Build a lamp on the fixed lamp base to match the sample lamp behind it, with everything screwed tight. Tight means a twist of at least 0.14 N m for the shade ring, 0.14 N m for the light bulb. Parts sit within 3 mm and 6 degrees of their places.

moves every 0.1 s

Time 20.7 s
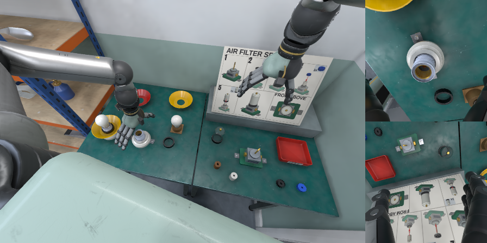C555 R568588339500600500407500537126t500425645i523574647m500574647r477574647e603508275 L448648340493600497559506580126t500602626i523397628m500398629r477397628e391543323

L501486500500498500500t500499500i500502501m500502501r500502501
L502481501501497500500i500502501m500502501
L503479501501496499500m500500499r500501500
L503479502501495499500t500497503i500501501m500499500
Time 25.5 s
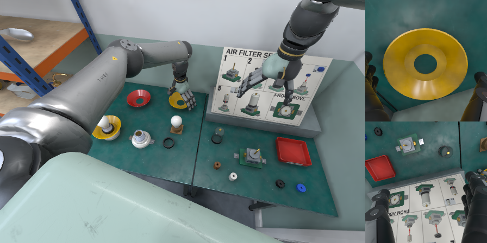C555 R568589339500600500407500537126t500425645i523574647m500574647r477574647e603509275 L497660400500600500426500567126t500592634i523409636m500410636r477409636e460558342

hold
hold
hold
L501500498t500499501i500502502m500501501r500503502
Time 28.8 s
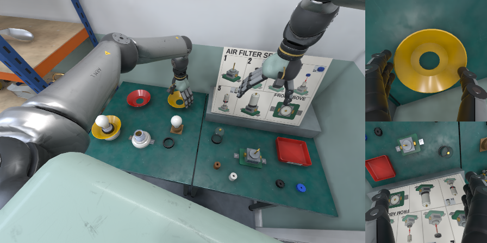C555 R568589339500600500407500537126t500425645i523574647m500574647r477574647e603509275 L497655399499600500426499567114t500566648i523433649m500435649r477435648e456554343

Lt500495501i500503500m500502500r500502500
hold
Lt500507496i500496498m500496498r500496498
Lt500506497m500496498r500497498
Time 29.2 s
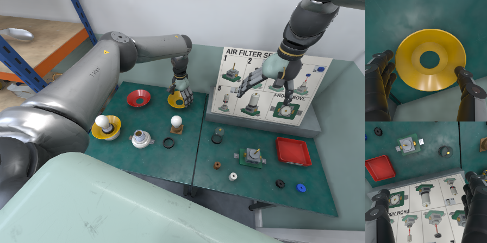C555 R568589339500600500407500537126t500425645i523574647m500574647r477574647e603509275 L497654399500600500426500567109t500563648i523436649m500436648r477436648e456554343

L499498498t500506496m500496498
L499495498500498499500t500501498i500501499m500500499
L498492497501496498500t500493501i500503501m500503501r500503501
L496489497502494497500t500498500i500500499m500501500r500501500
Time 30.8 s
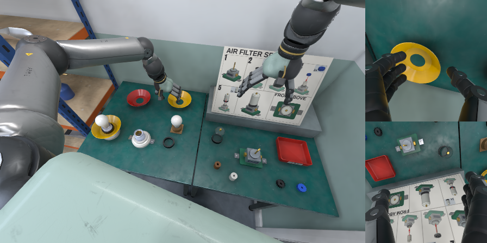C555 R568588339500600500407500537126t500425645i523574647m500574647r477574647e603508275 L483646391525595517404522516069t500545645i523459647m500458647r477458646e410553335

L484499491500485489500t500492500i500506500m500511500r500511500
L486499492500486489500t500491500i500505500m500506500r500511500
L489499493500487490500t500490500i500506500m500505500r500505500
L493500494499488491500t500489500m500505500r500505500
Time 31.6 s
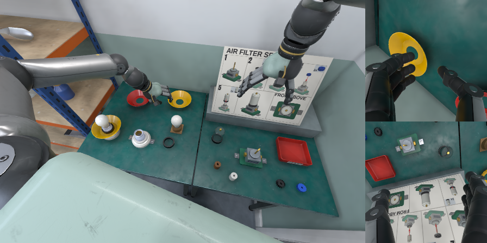C555 R568588339500600500407500537126t500425645i523574647m500574647r477574647e603508275 L475647388543586528416549479037t500529645i523473647m500474647r477474646e390558322

L501503498498490490500t500494500i500505500m500505500r500505500
L501505499498490491500t500494500i500505500m500505500r500505500
L502505500498491491500t500494500i500505500m500505500r500504500
L503505500498492492500i500505500m500504500r500504500
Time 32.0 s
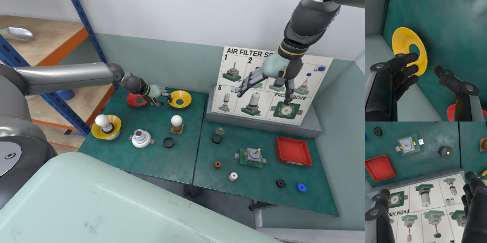C555 R568588339500600500407500537126t500425645i523574647m500574647r477574647e603508275 L476649388550580532428559465024t500522645i523479647m500480647r477480646e388560319

L503506500499493493500t500493498i500504499m500503499r500503499
L503506501499495495500t500487495i500507498m500507498r500507498
L502505501499497497500t500499500i500501500m500501500r500499500e504501504
L503505501t500503501r500499501
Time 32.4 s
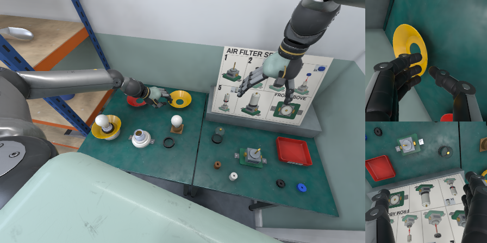C555 R568588339500600500407500537126t500425645i523574647m500574647r477574647e603508275 L477652389554577535436564458011t500513643i523484646m500485645r477485645e388561318

L504505501t500506502
L504505500
L504503500
hold
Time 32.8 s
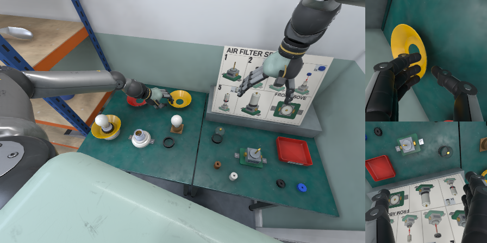C555 R568588339500600500407500537126t500425645i523574647m500574647r477574647e603508275 L478654390554577535436564458018t500518645i523483646m500483646r477483646e389562320

hold
L500499499
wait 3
L501499499
L501499500
hold
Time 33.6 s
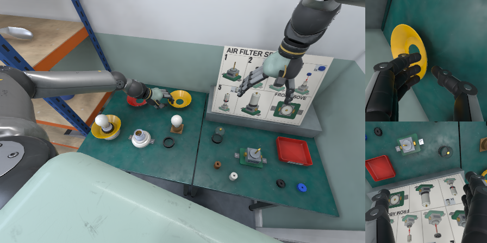C555 R568588339500600500407500537126t500425645i523574647m500574647r477574647e603508275 L479654390554577535436564458018t500519645i523483646m500483646r477483646e390563320

hold
hold
L502499499t500499500
L503501500t500495498i500502499m500502499r500503499
L504503501t500501500i500499500m500499500r500501500
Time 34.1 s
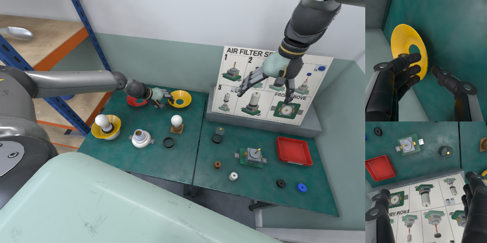C555 R568588339500600500407500537126t500425645i523574647m500574647r477574647e603508275 L479655391554577535436564458017t500518644i523483646m500483646r477483646e390563320

L505504501t500495498i500503499m500503499r500503499
L505504501t500501501i500500501m500500501r500500501
L504504501t500499501i500503501m500503501r500502501
L503504500t500496499i500502499m500502499r500502499
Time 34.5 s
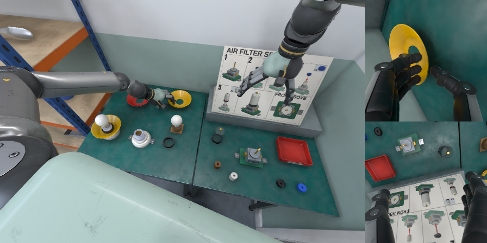C555 R568588339500600500407500537126t500425645i523574647m500574647r477574647e603508275 L481657392554577535436564458014t500516644i523484647m500484647r477484647e392564322

L503503500t500501501i500501500m500501500r500501500
L503502500t500501500r500501500
L503502500t500495498i500503499m500503499r500504499
L502501499t500500501i500501500m500501500r500501500
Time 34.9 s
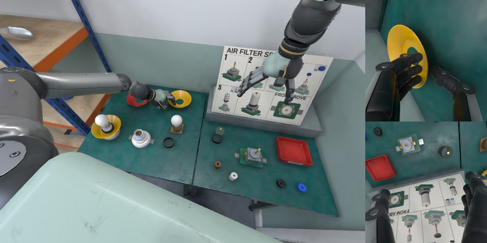C555 R568588339500600500407500537126t500425645i523574647m500574647r477574647e603508275 L482659392554577535436564458011t500515644i523486646m500486646r477487646e393565323

L501500499t500498500i500501500m500501500r500501500
L501499499t500492497i500504499m500504499r500504499
Lt500499501i500502501m500501501r500501501
Lt500498502i500503501m500503501r500504501
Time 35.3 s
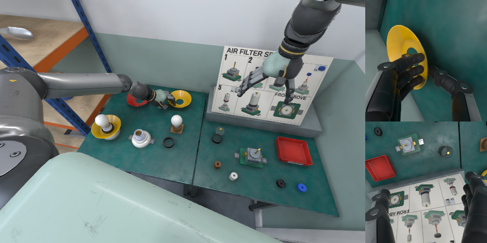C555 R568588339500600500407500537126t500425645i523574647m500574647r477574647e603508275 L482659392554577535436564458005t500511644i523488646m500489646r477489646e394566323

Lt500504502i500503501m500503501r500498501
Li500505500m500505500
Li500501500m500506500
Lt500494498i500503499m500502499r500504499
Lt500484493i500508496m500506496r500510496
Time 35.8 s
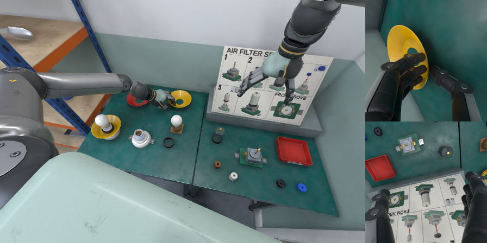C555 R568588339500600500407500537126t500425645i523574647m500574647r477574647e603508275 L483659392554577535436564458002t500513645i523490647m500494647r477488647e394566323

Lt500476488i500513494m500510494r500514494
Lt500483491i500511495m500508496r500510496
Lt500484492m500507497
L500496499
L500493498i500511495
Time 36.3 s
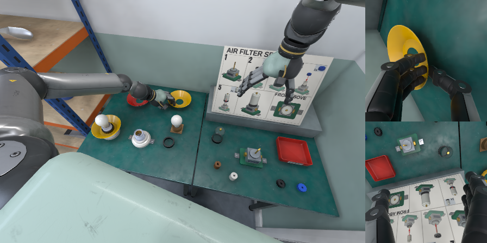C555 R568588339500600500407500537126t500425645i523574647m500574647r477574647e603508275 L482659392554577535436564458000t500509644i523491646m500495645r477491646e394565323

L499490498t500483491
L498488498i500512495r500510496
L499487497m500508497
L499488497t500482491m500508496r500511495
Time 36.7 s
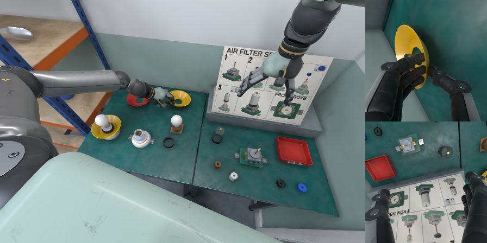C555 R568588339500600500407500537126t500425645i523574647m500574647r477574647e603508275 L482654391554577535436564458000t500509643i523491647m500494645r477491646e392564322

L499490498m500509496r500512495
L500492498i500513494
Lt500481489i500514493m500510495r500513494
L500497499t500480489i500515493m500511495r500514494
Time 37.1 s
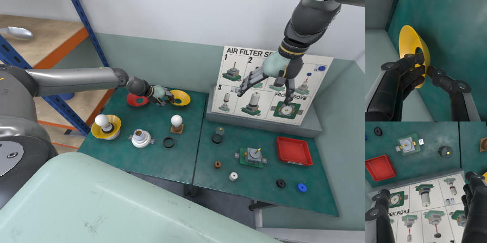C555 R568588339500600500407500537126t500425645i523574647m500574647r477574647e603508275 L481651391554577535436564458000t500508643i523491647m500494646r477491646e391562321

hold
hold
L499496497501500499500
L498494496502500497500
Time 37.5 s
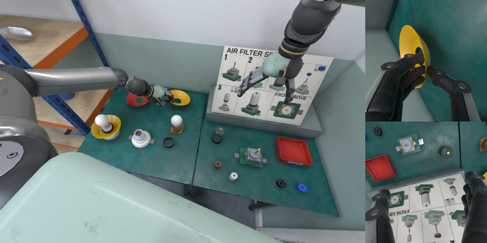C555 R568588339500600500407500537126t500425645i523574647m500574647r477574647e603508274 L481651391554576535436564458000t500508643i523491647m500494646r477491646e390562320

L495491494502500496500
L492488492503499495500
L491487491503499495500
L491487490503499496500
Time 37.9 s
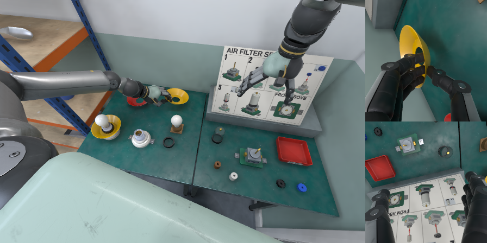C555 R568588339500600500407500537126t500425645i523574647m500574647r477574647e603508275 L478647388558571539441570460000t500508643i523491647m500494646r477491647e384561315

L490487489504498497500
L489488487504496497500
L486487484503495497500
L484486481503495497500
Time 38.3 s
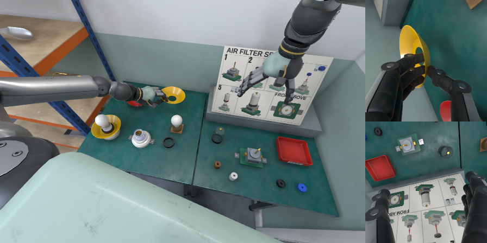C555 R568588339500600500407500537126t500425645i523574647m500574647r477574647e603508275 L473641383559567545446574461000t500508643i523491647m500494646r477491647e377558307

L483485480503494496500
L483486477503494496500
L482488476503495496500
L481491476502495497500
